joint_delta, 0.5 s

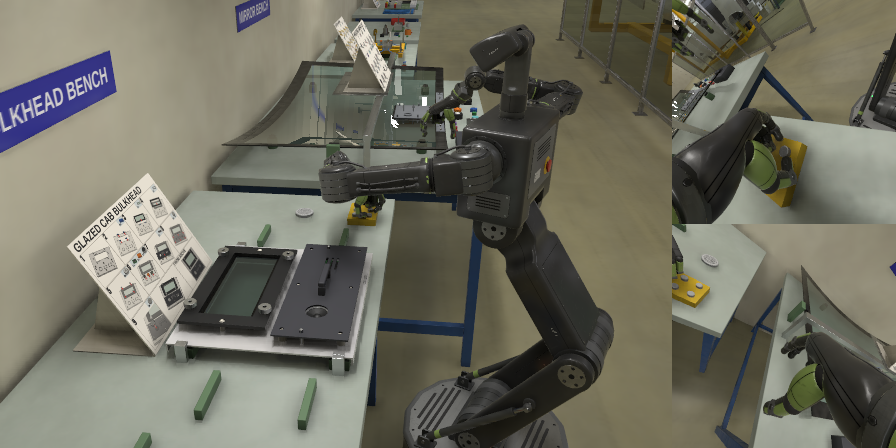R joints 86 99 -73 124 88 -65 16, 379 -398 197, 0 0 -100, 98 18 0, 81, tips 15 -1 125, 24 94 126, 7 95 125, -10 40 66, -21 40 59. L joints 80 22 -96 82 117 -57 -64, 437 -23 25, -2 -3 -100, 36 93 -4, 14, tips 17 -26 107, 17 -68 108, 6 -44 74, -10 -40 66, -21 -39 59. Torso joints 429. Base. Camera -417 1529 846, 48 -76 -43, -85 -53 -1

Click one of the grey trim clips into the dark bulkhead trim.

R500500500500500500500499t500499500m500500500r500500500l500500500 L489499499494495504493500t500500500i500500500m500500500l500500500 B500500500
